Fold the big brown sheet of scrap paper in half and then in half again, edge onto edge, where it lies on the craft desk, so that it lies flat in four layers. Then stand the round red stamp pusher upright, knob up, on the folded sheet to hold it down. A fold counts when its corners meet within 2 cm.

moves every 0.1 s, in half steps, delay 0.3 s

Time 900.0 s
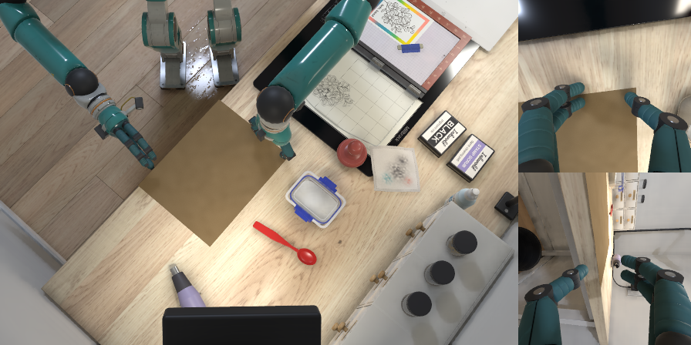C573 R447815348566514426509401489045t500468645i512530646m488530646e359803447 L519811359505600503564499423055t500537645i512465647m488465645e558751419

L505510504501512497500
R503500501 L506510506501512497500
L507510505501512497500
R501500502 L507510505501512497500m500497502
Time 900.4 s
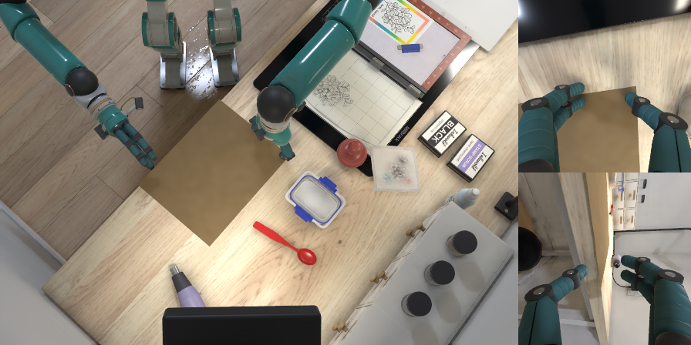C573 R447815348566514426509401489045t500468645i512530646m488530646e359803447 L518811359504600503561499421055t500537645i512465647m488465646e558751419

R501500502 L507510505499510498500m500496502
hold
L505510504500502496500m500495501
L504510502m500495501
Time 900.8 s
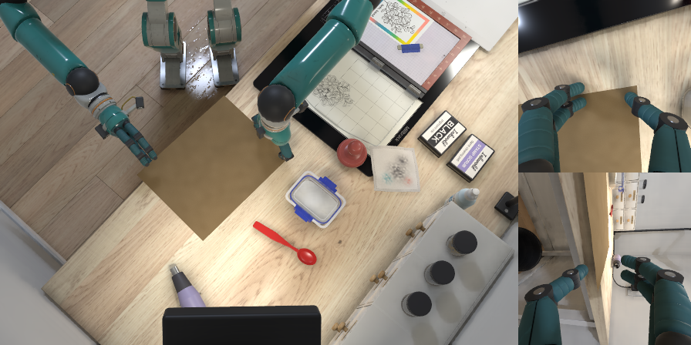C573 R447815349566514426509401489045t500468645i512530646m488530646e359804447 L519811360504600503554500416054t500537645i512465647m488467646e559751420

Lm500494501
L504510502501502497500
R497506499 L505510504501504497500m500493502
R496512500 L504510507501506497500
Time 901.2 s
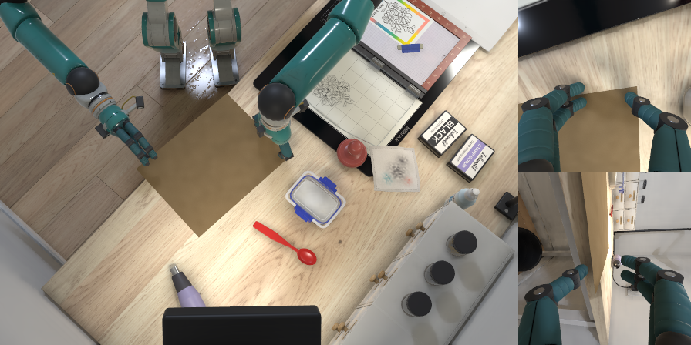C573 R447815349566514426509401489045t500468645i512530646m488530646e359804447 L519811360505600502553499415054t500537645i512465647m488467646e559751420

R496516500 L504510507
R495516498 L504510507501504497500m500493501
Lm500492501
hold
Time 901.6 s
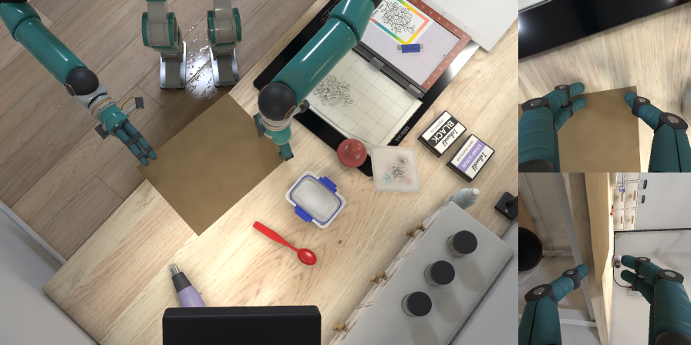C573 R447816349566514426509401489045t500468645i512530646m488530646e359804447 L519811360505600502551499414054t500537645i512465647m488466647e559751420

hold
Rt500504500i500496500m500496500 Lm500492501
hold
Rt500504500i500496500m500496500
Rt500504500i500496500m500496500 Lm500492502
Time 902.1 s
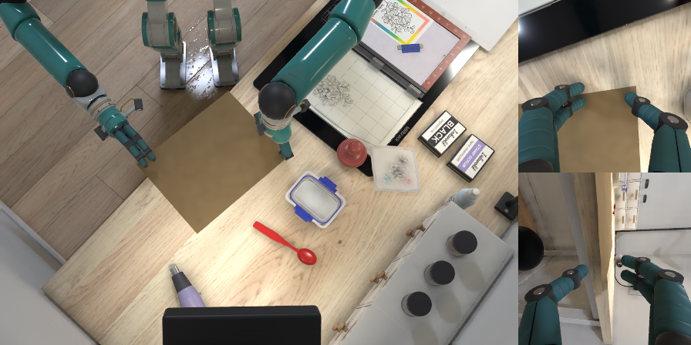C573 R446818349566514426509401489045t500468645i512530646m488530646e358804448 L519811361505600502550499413055t500537645i512465647m488465646e560751420

Rt500504500i500496500m500496500
Rt500504500i500496500m500496500 Lm500492502
R500502500t500504500i500496500m500496500
Rt500504500i500496500m500496500
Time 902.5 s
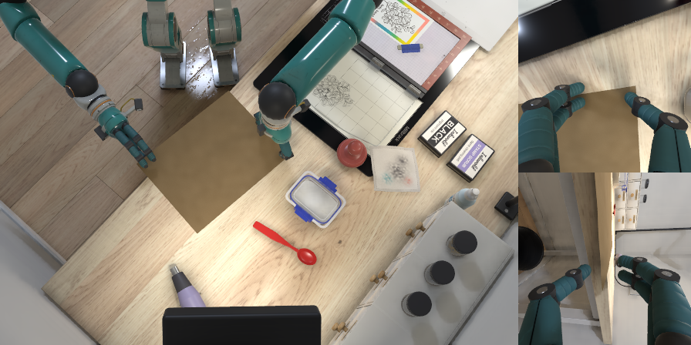C573 R446818349566514426509401489036t500473645i512526646m488526646e358804448 L519811361505600502550499413055t500537645i512465647m488465646e560751420

Rt500504500i500496500m500496500
Rt500504500i500496500m500496500 Lm500491501
Rt500504500i500496500m500496500
Rt500504500i500496500m500496500
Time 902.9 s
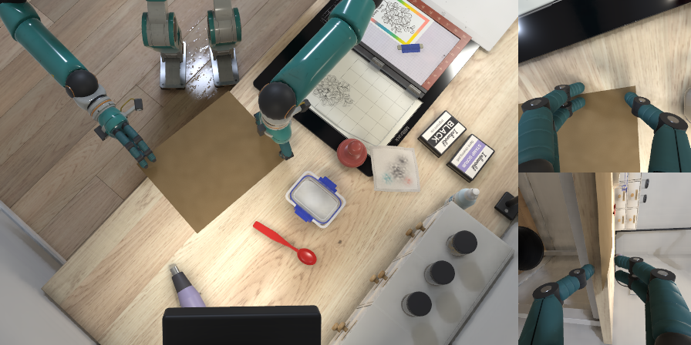C573 R446818349566514426509401489026t500478645i512521646m488521646e358804448 L519811361505600502550499413055t500537645i512465647m488465647e560751420

Rt500504500i500496500m500496500
Rt500504500i500496500m500496500
Rt500504500i500496500m500496500
Rt500504500i500496500m500496500
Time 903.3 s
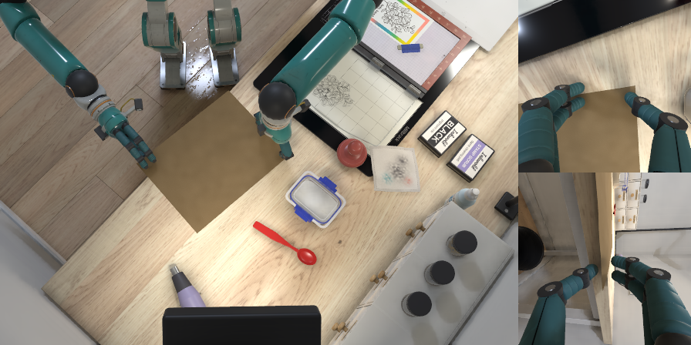C573 R446818349566514426509401489016t500483645i512516646m488516646e358804448 L520811361505600502550499413055t500537645i512465647m488464646e560751420

Rt500504500i500496500m500496500
Rt500504500i500496500m500496500
Rt500504500i500496500m500496500
Rt500504500i500496500m500496500 Lm500492502
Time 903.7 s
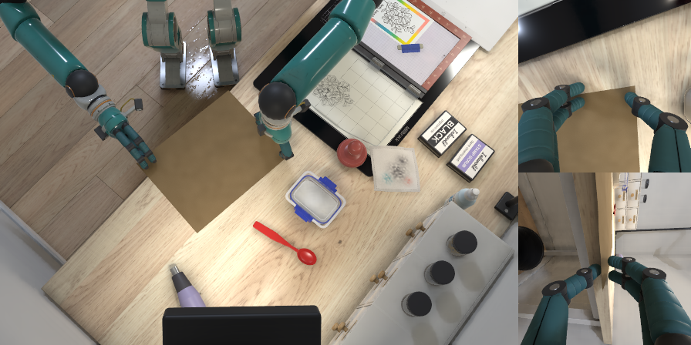C573 R446818349566514426509401489007t500488645i512512646m488512646e358804448 L520811361505600502550499413056t500537645i512465647m488464646e560751420

Rt500504500i500496500m500496500
Rt500504500i500495500m500495500
Rt500505500i500495500m500495500
Rt500506500i500494500m500494500 Lm500492501
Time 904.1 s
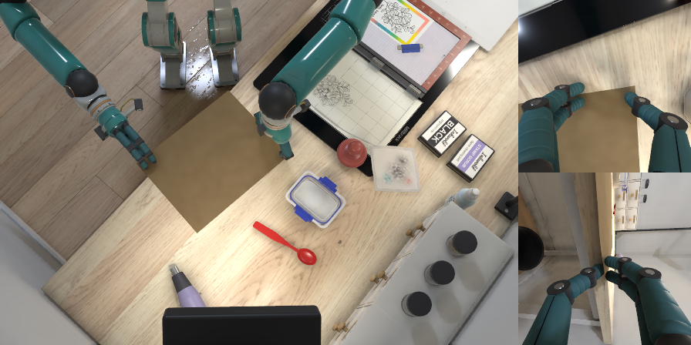C573 R446818349566514426509401489000t500492645i512508646m488507646e358804448 L520811361505600502550499413056t500537645i512465647m488464646e560751420

Rt500504498i500496498m500496498
R500498500498500504500t500506498i500495498m500495498 Lm500493501
R500494500491500508500t500507497i500494498m500494498
R500488500486498512500
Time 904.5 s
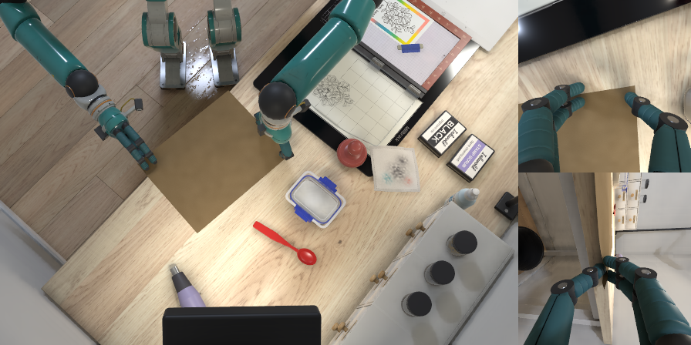C573 R446818349566514426509401489000t500493647i512506648m488506648e358804448 L520811361505600502550499413055t500537645i512465647m488464647e560751420

R500484500482498517500
R500484500479500519500
R501484502477500520500
R503482501478500522500
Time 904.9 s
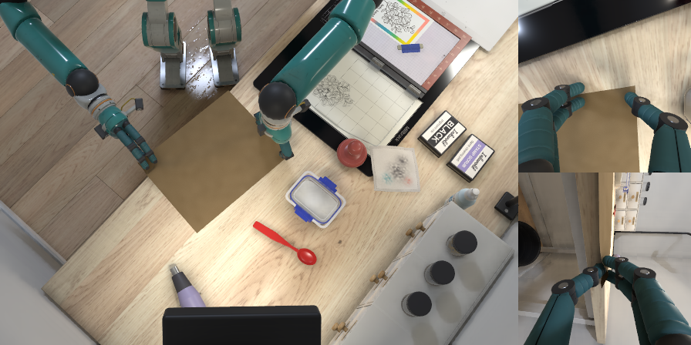C573 R446817349566513426515401495000t500493647i512505648m488505648e358804448 L520811361505600502550499413055t500537645i512465647m488464647e560751420

R504482502476500523500
R505480504476500523500
R505480504476498523500
R505482504476498523500
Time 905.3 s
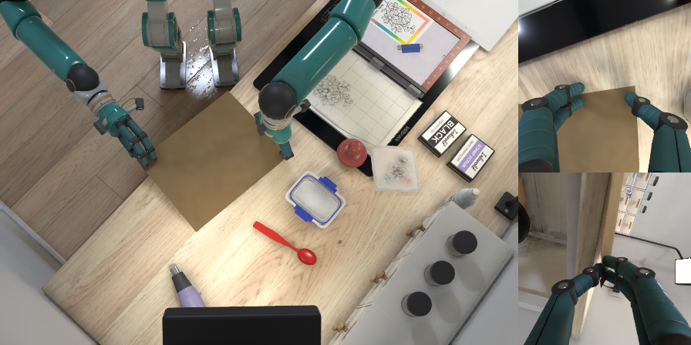C573 R446813349564511424530405512000t500493647i512505648m488505648e359805449 L520811361505600502550499413055t500537645i512465647m488464647e560751420

R505482504475498521500
R506482506475498521500
R506482506476500523500
R506484506477500524500
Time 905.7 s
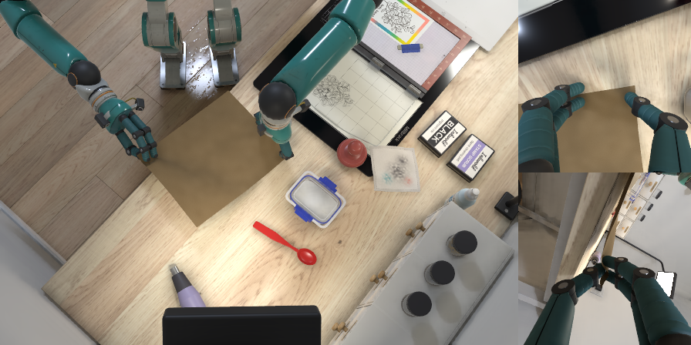C573 R447808350563508423546416529000t500493647i512505648m488505648e359805449 L520811361505600502550499413055t500537645i512465647m488464647e560751420

R508484507476498523500
R508484507476498523500
R508482507476498523500
R509482508477498524500
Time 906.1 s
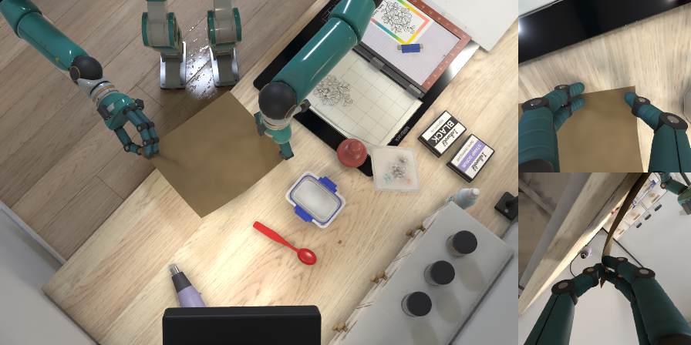C573 R448804351563505423559432544000t500493647i512505648m488505648e358805449 L520811361505600502550499413055t500537645i512465647m488464647e560751420

R511484507477496524500
R511486507476496523500
R510486510476498523500
R510484510477498524500 Lm500494501
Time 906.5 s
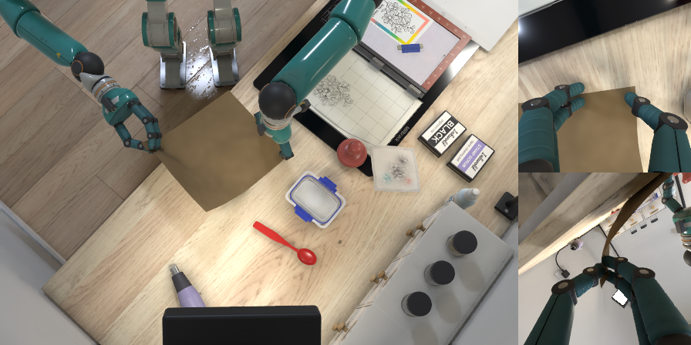C573 R450800353564502423569453556000t500494647i512505648m488505648e357803448 L520811361505600502550499413055t500537645i512465647m488464647e560751420

R512486509477498524500
R513486511477496524500
R513488511479496523500
R513488511479498523500
